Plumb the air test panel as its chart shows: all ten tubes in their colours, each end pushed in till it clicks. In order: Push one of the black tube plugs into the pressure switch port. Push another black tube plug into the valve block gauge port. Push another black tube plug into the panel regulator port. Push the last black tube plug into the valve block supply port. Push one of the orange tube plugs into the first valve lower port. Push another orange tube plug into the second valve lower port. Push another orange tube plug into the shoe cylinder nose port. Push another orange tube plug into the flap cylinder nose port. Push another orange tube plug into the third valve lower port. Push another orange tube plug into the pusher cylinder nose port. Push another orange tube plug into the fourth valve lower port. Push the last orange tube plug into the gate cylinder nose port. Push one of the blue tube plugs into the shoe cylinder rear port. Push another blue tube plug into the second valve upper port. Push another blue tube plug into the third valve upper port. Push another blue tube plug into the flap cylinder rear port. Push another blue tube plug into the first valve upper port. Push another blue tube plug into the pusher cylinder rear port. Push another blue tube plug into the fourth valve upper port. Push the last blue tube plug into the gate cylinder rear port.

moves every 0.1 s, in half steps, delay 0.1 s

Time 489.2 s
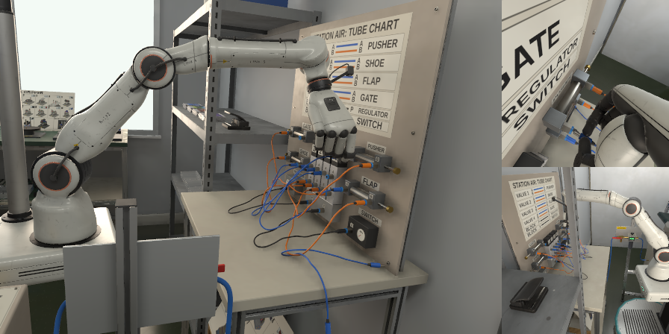C514 R564549490511593535532530410000t525554655i526579657m510564588r486562578l468560571e440495478

Rl501500501
hold
hold
hold
hold
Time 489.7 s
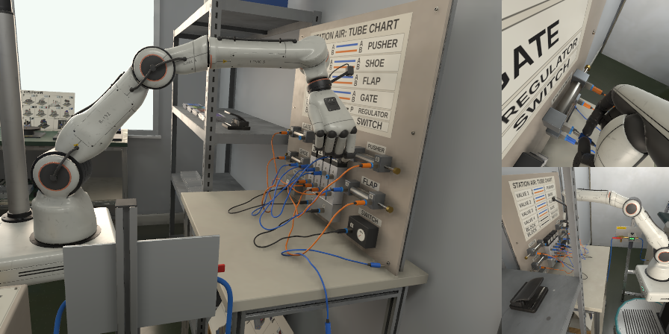C514 R564549490511593535532530410000t526554655i526579657m510564588r486562579l468560572e440495478

hold
hold
R500496500
R502494499
R502496499
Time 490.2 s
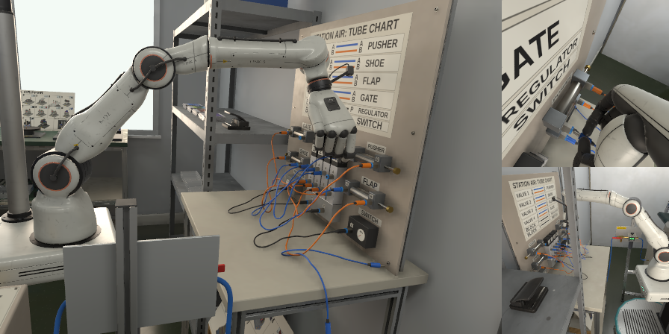C514 R564549490511593535532530410000t526554655i526579657m510564588r486562579l468560572e441496478

R503498501
R504496500
R503498501
Rt502511494i502491495m500500501r500499500
R501500502t502512493i502490494
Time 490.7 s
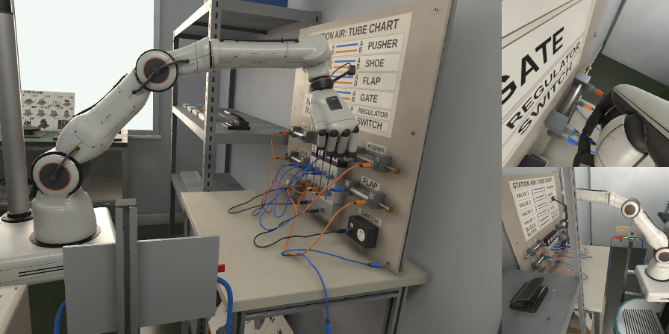C514 R565548490511593535532530410000t526554655i526579657m510564588r486562579l468560572e442497479

Rt502514492i502488493
Rt503516491i503486492
Rt503518490i503484491
R500498500
R495498498
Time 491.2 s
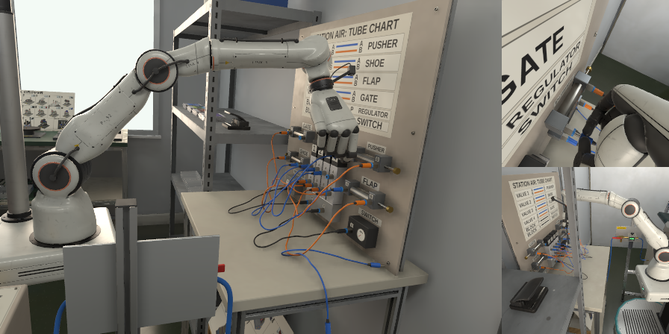C514 R565548490512593535532530410000t525554654i526579656m510564589r486561579l468560572e442497479

R489498498
R489498498t503517491i503485492
Rt502512493i502489494m500500499r500501499l501500499
Rt502508496i501493497
hold
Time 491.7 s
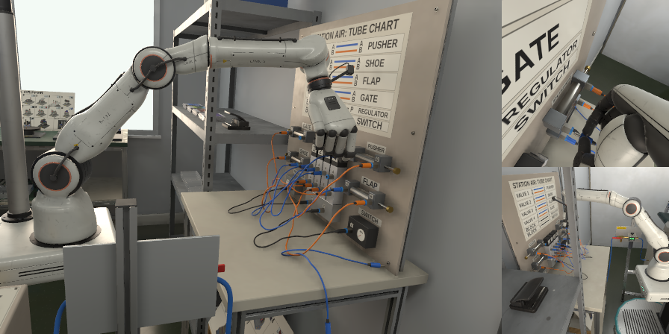C514 R564548490512593535532530410000t526554654i526579656m510564588r486562579l469560572e440496478

hold
Rr499500500l500500501
hold
hold
hold
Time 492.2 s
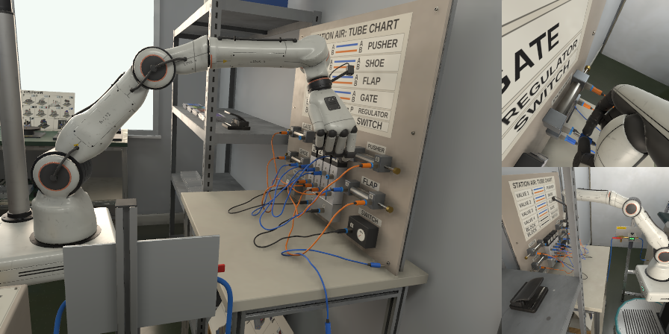C514 R564548490511593535532530410000t526554655i526579657m510564588r485562579l468560572e440496478

hold
hold
hold
hold
hold
R500496500
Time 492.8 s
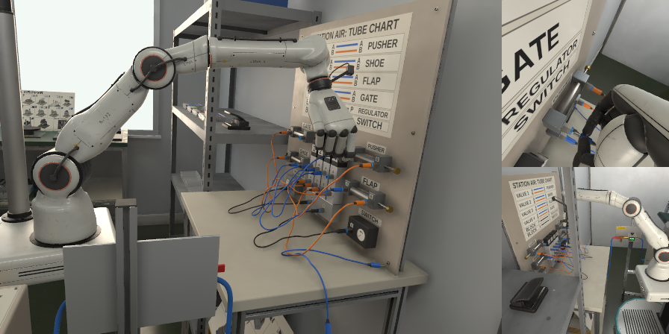C514 R564548490511593535532530410000t526554654i526579657m510564588r485562579l468560572e440496478

R504494499
R504496500
R503498501
R503498501t500508496m500500501
R503498501
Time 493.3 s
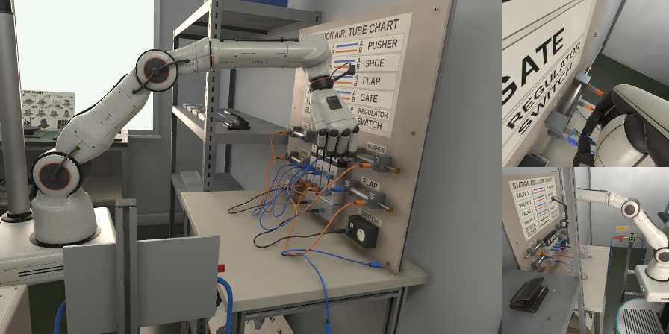C514 R566548490511593535532530410000t526554654i526579657m510564588r485562579l468560572e442497479

hold
R500498500
hold
Rt501509495i502492495
Rt501511494i502490494
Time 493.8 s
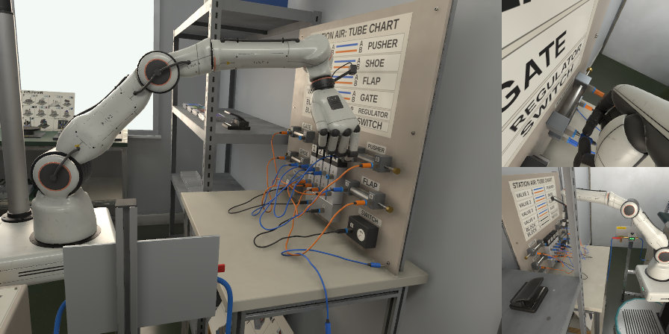C514 R566548490511593535532530410000t525554654i526579657m510564589r485562579l468560572e443498479

Rt502513493i503488493
Rt502514492i503486492
Rt502517491i503484491
Rt502518491i502483490
R501498502
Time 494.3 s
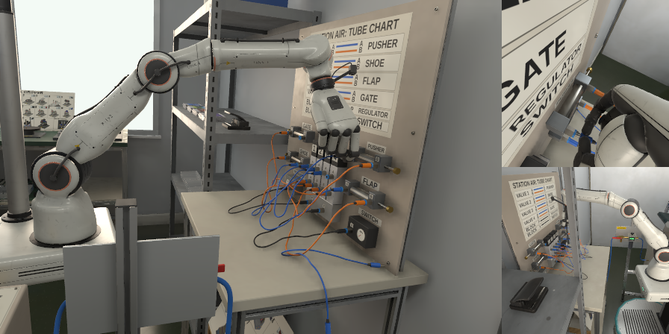C514 R566548490511593535532530410000t526555654i528580657m510564589r485562579l468560572e443498479

hold
R501498502
R501498504
R502498506
R504498505
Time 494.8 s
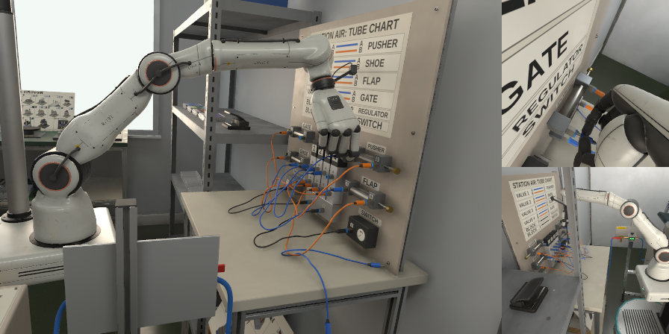C514 R566548490512593535532530410000t525555654i527580657m510564589r485562579l468560572e443498479

R505498507
R507498508
R508498510
R510496509
R510498509
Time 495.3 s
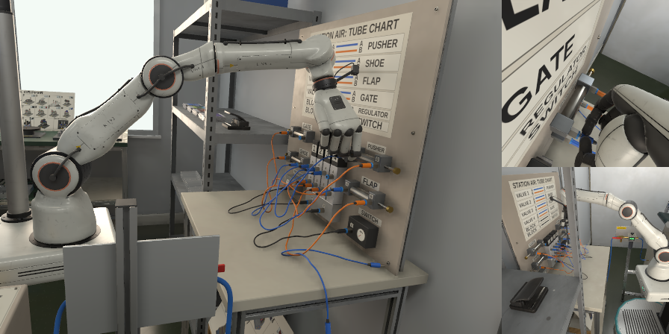C514 R568548491512593535531530410000t523556654i527580657m510564589r485562579l468560572e446501479

R512498508
R512498508
hold
hold
R505500507
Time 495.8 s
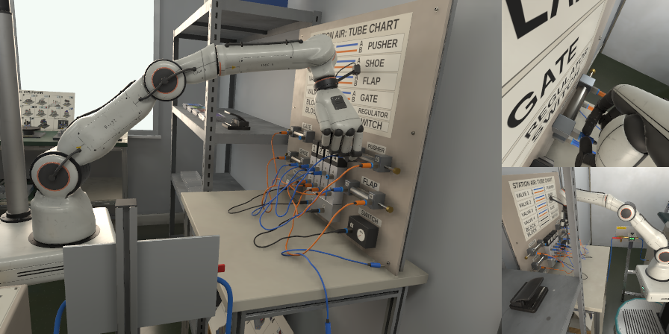C514 R569548491512593535531530410000t523556654i527580657m510564589r485562579l468560572e447502480

R500500504
R494500502
R490502502
R490500502
R492500501
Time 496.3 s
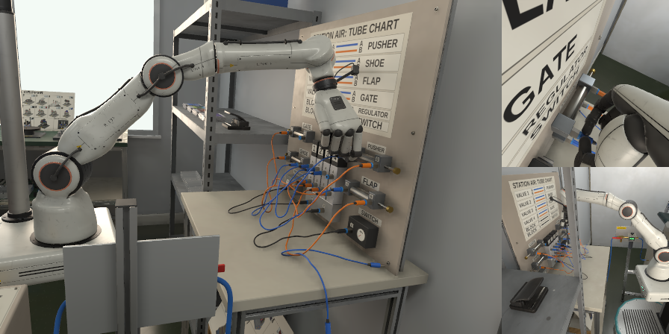C514 R568548491512593535532530410000t525555654i527580657m510564589r485562579l468560572e445500479

hold
hold
R494498502t501509495i501491495
Rt499500500i500499500
R496498501t500499500i500501500
R497500503t500498500i500502500
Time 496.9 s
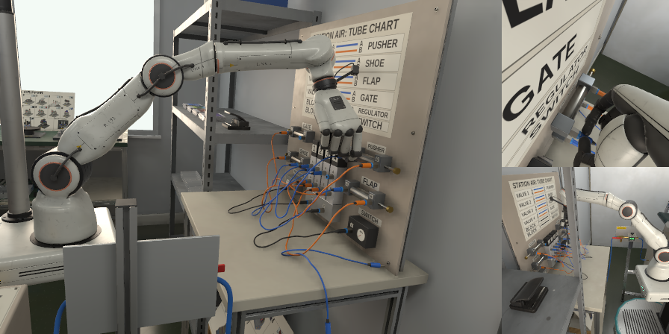C514 R568548491512593535532530410000t525555655i527580657m510564589r485562579l468560572e445500479

R499502503t500498500i500502500
R498500501t500497500i500502500
R492494497t500492500i499508500m500498506r500498505l501498504
R486486490t499492500i498509500m500497510r500499506
R475476480499500498500i497505500m499498511r500497509l501497508
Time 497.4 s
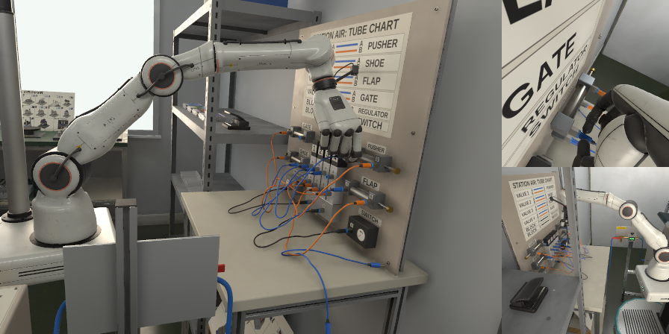C514 R567547491511593535532530410008t525547655i526589657m510562595r485560583l469558575e444499479

R465470470499502496500i498500500m499500509r500499506l501499505
R455468455498504494500r500500503l501500504
R446472443497504493500m500500503r500500503l501500502
R436498439496504491500m500500502r500500503l501500502
R431528443498506494500l500500502
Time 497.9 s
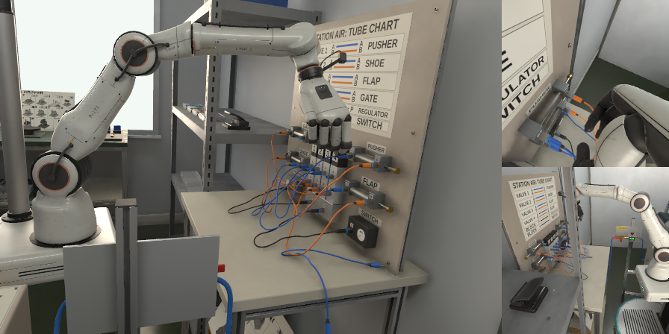C514 R555542477518593533531526409010t524544655i525590657m509561604r485559591l469556582e425485473

R434558461500506500500m500501501r500499502l500500502
R438578477500504504500
R443588490499504509500r500499501l501499501
R448588492500504511500r500499501l501499501
R453592488501504508500
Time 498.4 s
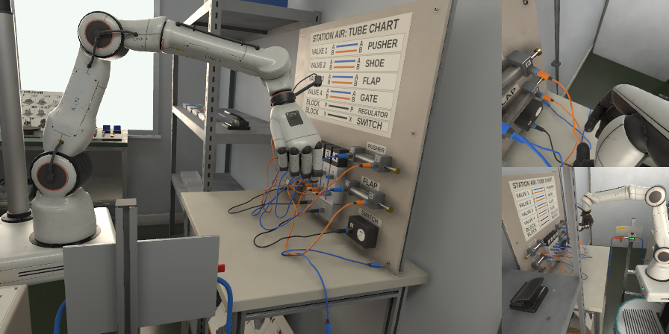C514 R538563471516593533527528408010t524544655i525590657m509562605r486558593l470555584e412479471

R456592480501504504500
R451586474501504504500
R442584471501504504500
R443582475501502504500
R448584481502502506500
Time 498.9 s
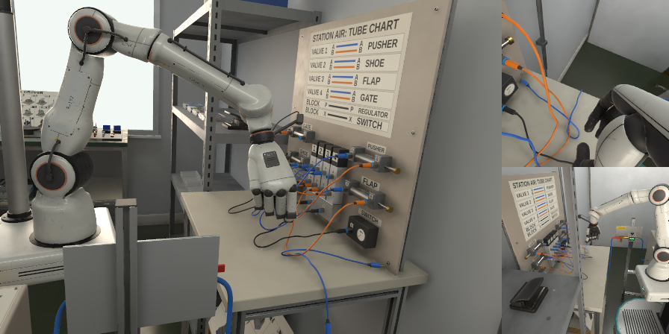C514 R524588465514593535523531408010t524544655i525590657m509562605r486557594l470555585e407478469

R474574493
R499558503501502502500
R511538506
R513522506
R508510503
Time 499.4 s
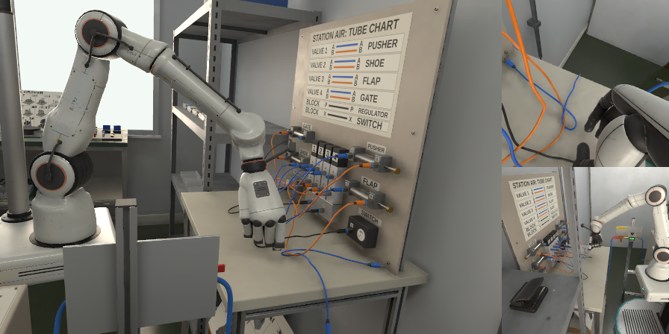C514 R523602465513593536521533408010t524544655i525590657m509562605r486557594l470555585e413480469

hold
hold
hold
R504498499500498500500
R508500499501496502500
R508502499501494502500
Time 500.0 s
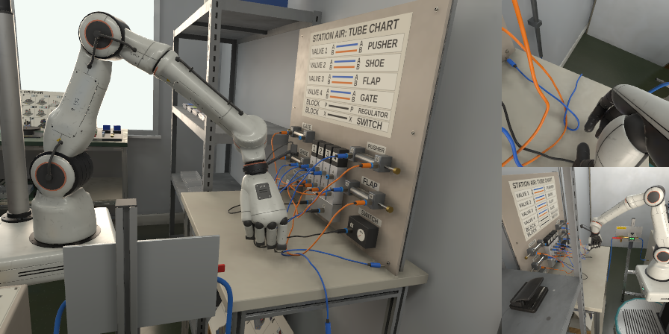C514 R523603465513593536522532408010t524544655i525590657m509562605r486557594l470555585e414480469

R508502499500494500500
R508500499499496498500
R509500501499496498500
R509500501500494500500
R508502499500494500500
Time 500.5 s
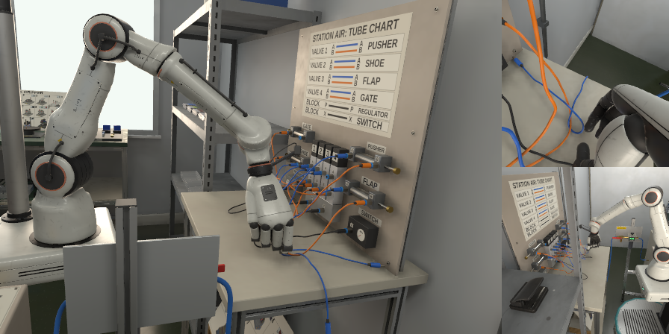C514 R526603465510593536526532409010t524544655i525590657m509562605r486557594l470555585e417481469

R508502499500494500500
R508500499500494500500
R510500498500496500500
R508502499500496500500
R504506500
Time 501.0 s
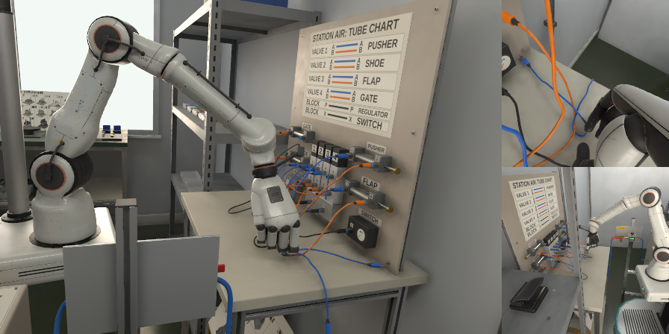C514 R529604465507593537531533411010t524544655i525590657m509562605r486557594l470555585e420482469

R500508500499498498500
R498508501
R498508501
R498510501
R498510501
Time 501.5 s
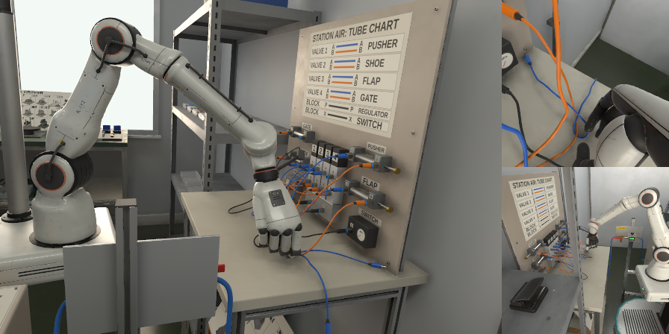C514 R530607465507593536533532411010t524544655i525590657m509562605r486557594l470555585e421483469

R498510501
R497510499
R497510499i500499499
R497510499
R498510501
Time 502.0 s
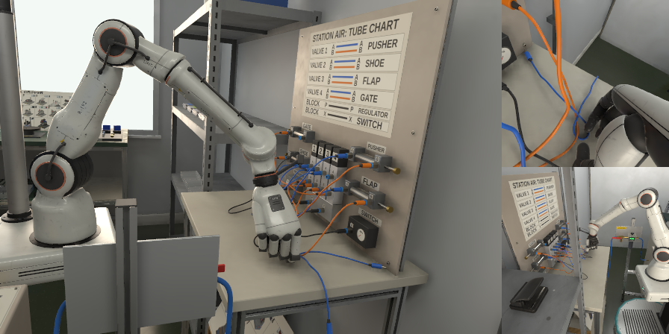C514 R530610465507593536533532411010t524544655i525590657m509562605r486557594l470555585e422484469

R500510500i500499500
R498498501
hold
Ri500501501
Ri500501501
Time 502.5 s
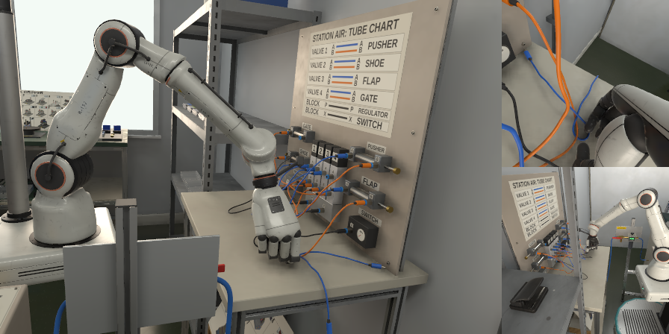C514 R530611465508593536533532411009t524544655i525588656m509562605r486557594l470555585e423484469

hold
hold
Ri499501501
R496500501
R489502500500502500500
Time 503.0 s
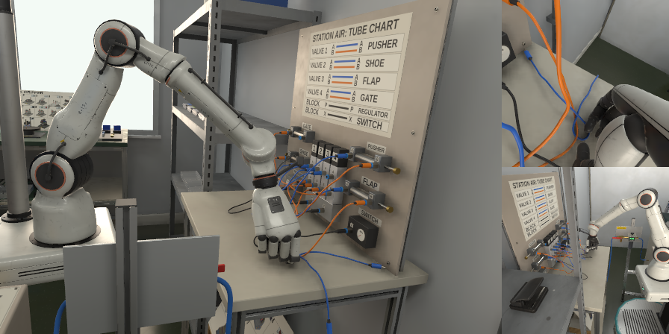C514 R530610465508593536533532411009t524544655i525589656m509562605r486557594l470555585e423484469

R470502501500504500500
R453502501503504501500
R447502501503506501500
R446502499500506500500
R447502501501506502500i499502501
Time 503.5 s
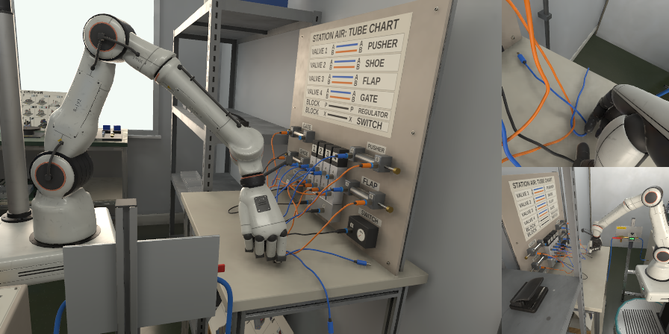C514 R521610465509593536529532410009t524544655i525588656m509562605r486557594l470555585e417481469

R445502502501506502500
R446502505501506502500
R447502512501506502500
R450504515501506502500
R451504517501506502500
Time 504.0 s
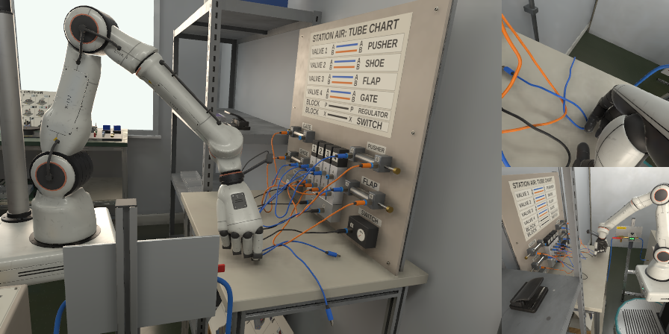C514 R507610466512593535525532408010t524544655i525589657m509562605r486557594l470555585e406478469

R450502519501506502500
R450502521501506504500
R451504523501506504500
R454504524501506502500
R458504531503506501500
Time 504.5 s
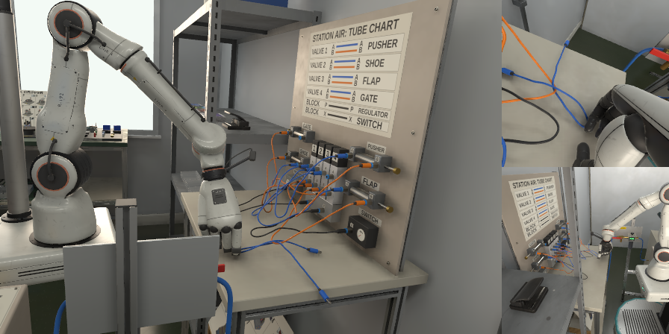C514 R494610472514593534519531407010t524544655i525589657m509562605r486557594l470555585e394475470

R466504539503506501500
R469504542501506504500
R467504543501506504500
R467504543503506501500
R467504543503506501500
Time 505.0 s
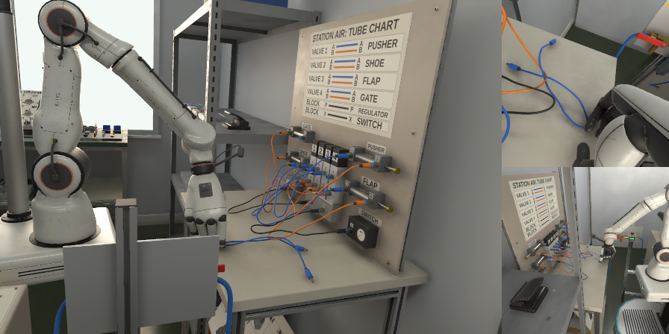C514 R486610482516593533514531406010t524544655i525589657m509562605r486557594l470555585e390475470

R469504542503504503500
R471504543503504503500
R475504546503506503500
R477504547503506503500i500500501
R478504549503504501500
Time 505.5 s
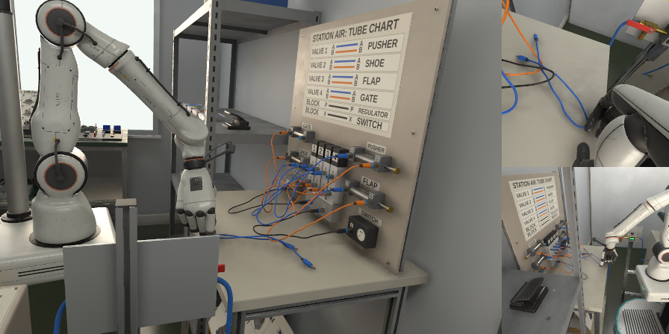C514 R478610495518593532508531405010t524544655i525589657m509562605r486557594l470555585e388475471

R478504549503504501500
R480504548505506502500
R480504548505506502500
R479504546503504503500
R479504546503504503500
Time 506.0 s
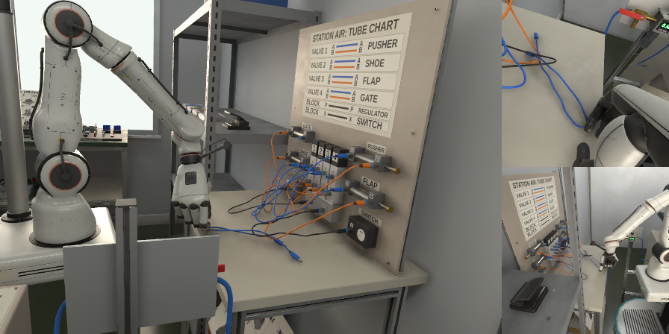C514 R473610507519593531503531405010t524544655i525589657m509562605r486557594l470555585e390475473

R480502548503506501500i499501501
R478502549503506501500
R480504548503504503500
R482504548505504502500
R484504549503506501500
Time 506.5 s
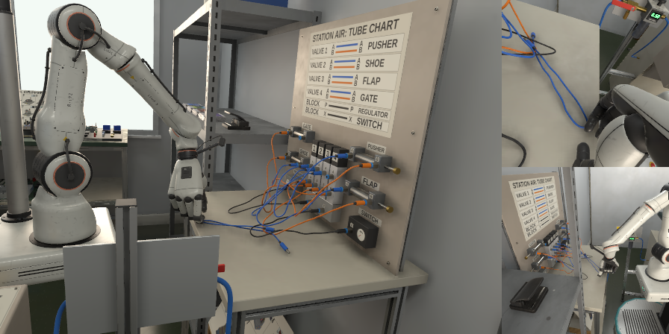C514 R468610520521593530498531405010t524544655i525589657m509562605r486557594l470555585e393476477

R484502549503506501500
R485502551503504501500
R484504549503504501500
R484504549505506502500
R484502549505506502500
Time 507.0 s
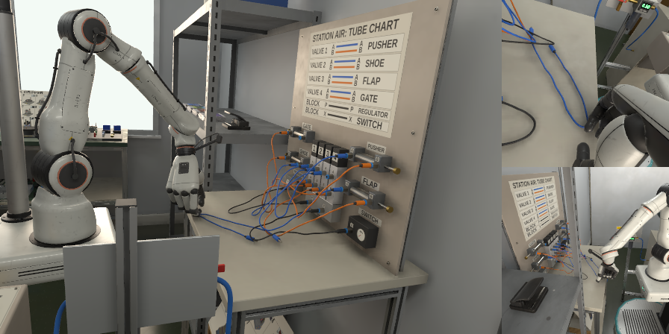C514 R465610532523593529493531405010t524544655i525589657m509562605r486557594l470555585e395477482

R484502549503504501500
R484502549503504501500
R486502548503506501500
R484502549503506501500i499500500
R484502549503506501500
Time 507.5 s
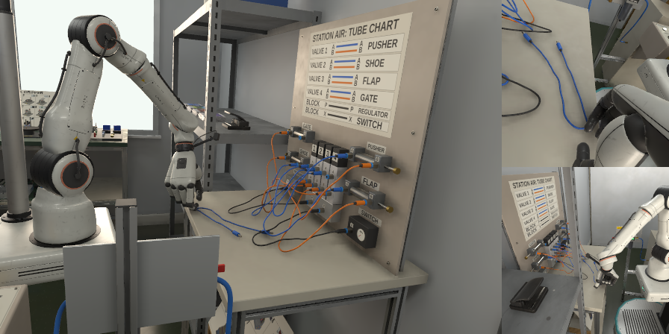C514 R461610545524593528488531406010t524544655i525589657m509562605r486557594l470555585e398479490

R484502549503506501500
R486502548503504501500
R486502546503504501500
R486502548504506500500
R487502544
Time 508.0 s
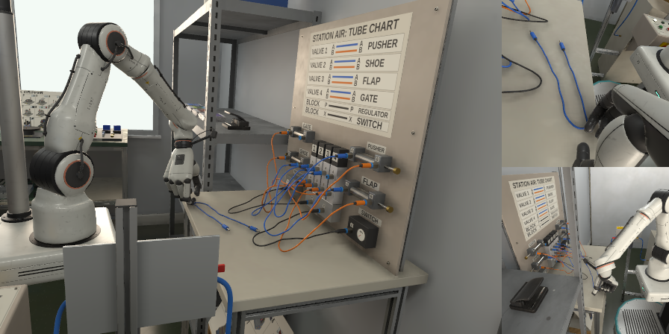C514 R456610559525593526482531407010t524544655i525589656m509562605r486557594l470555585e401482500

R491502527503502501500
hold
hold
R501498497i499501502
R502480495502502499500
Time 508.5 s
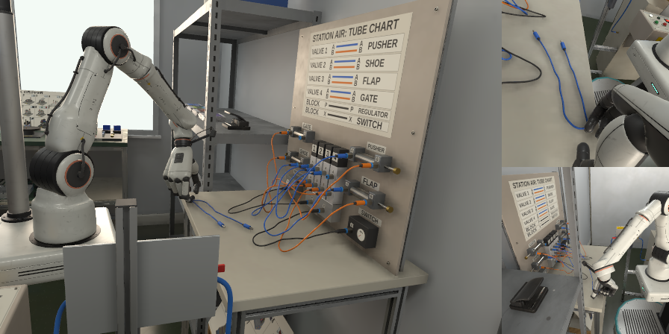C514 R455610563525593527481532407009t524544655i525589656m509562605r486557594l470555585e401483501

R508462488499504498500
R523448465497508497500i500500499
R538450443492512495500
R548458430489516494500
R551470427486518492500
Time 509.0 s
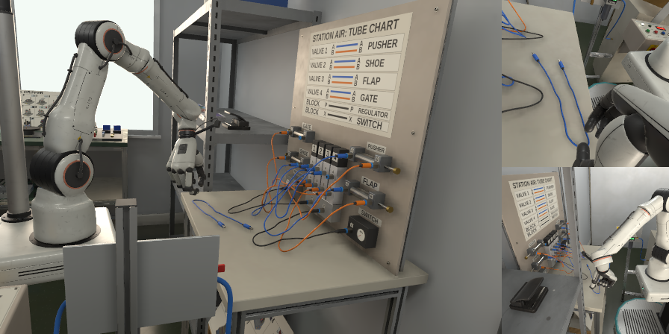C514 R463599552530593520474528407010t524544655i525589657m509562605r486557594l470555585e400480494

R558474427484520491500
R562474432485520493500
R565480435483522494500
R567488434483524494500
R567502434481526494500
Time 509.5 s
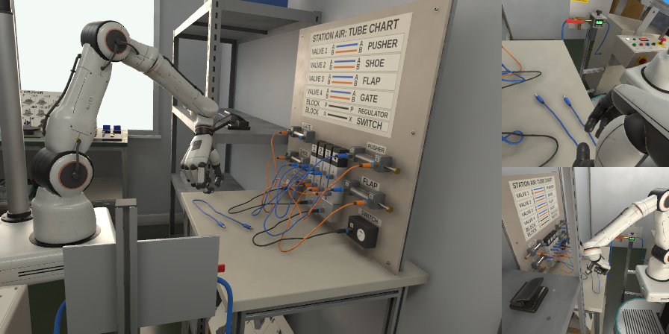C514 R480593533537593500458517411010t524544655i525589657m509562605r486557594l470555585e406482494

R568512431481526494500t500497500i500502500
R567518434481526496500t500495500i500504500
R567522434481526496500
R565530435483524496500
R557540437485522495500
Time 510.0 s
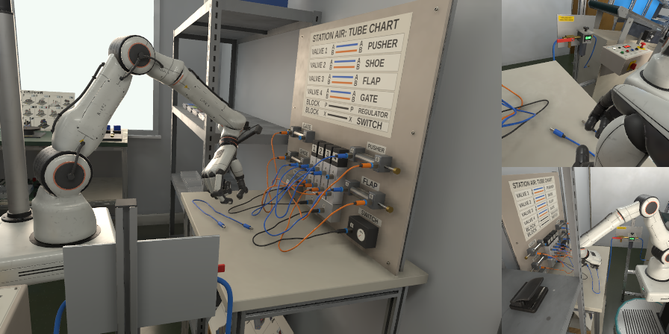C514 R499598514536590477438504421017t524540655i525593657m509562605r486557594l470555585e422490500

R542546452490516495500
R523544470492510497500
R510536486
R502524495499502498500
R499510498
